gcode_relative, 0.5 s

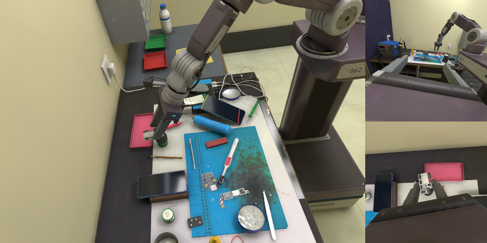R 207 -735 80, 3 -49 -87, -99 -16 6, 41. L 411 102 233, -3 -100 -7, -99 4 -11, 110. Camera 745 -611 699, -67 -4 -74, 6 99 -11

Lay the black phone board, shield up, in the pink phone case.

T1 G91 G1 X-25.8 Y-46.2 Z-41.2 A0.5 B-2.9 C-10.0 S36.4
T2 G91 G1 X-0.1 Y-0.4 Z0.1
